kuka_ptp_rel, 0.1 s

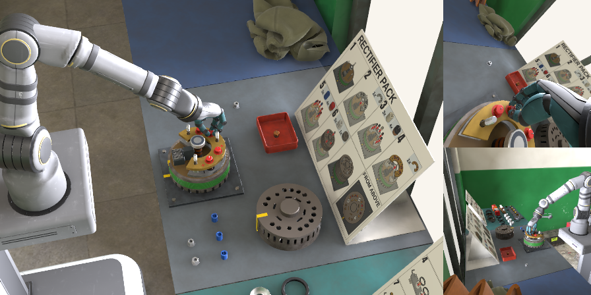R joints 113 -13 107 122 54 26 -60, 482 31 108, 0 -2 -100, 96 27 0, 3, tips 12 33 103, 20 48 105, 5 49 105. Torso joints 495. Base. Camera 315 -1001 1279, 12 64 -76, 98 -21 -2

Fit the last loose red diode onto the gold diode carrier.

PTP_REL {A1 0.19, A2 -0.14, A3 0.17, A4 -0.09, A5 0.17, A6 0.06, A7 -0.09}
GRIP(6.0)
SET_thumb({thumb_x -0.1, thumb_y -1.5, thumb_z 0.0})
SET_index({index_x 0.2, index_y 1.2, index_z -0.1})
SET_middle({middle_x 0.0, middle_y 1.0, middle_z -0.2})
